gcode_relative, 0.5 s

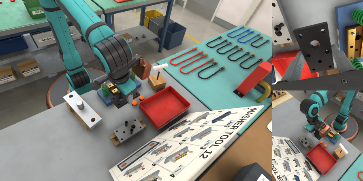R 586 105 111, -2 18 -98, -99 -14 0, 56. Camera 892 -63 575, -51 37 -77, 52 85 6

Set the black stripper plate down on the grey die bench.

G91 G1 X34.7 Y-79.6 Z-2.9 A0.0 B0.0 C0.0 S45.7
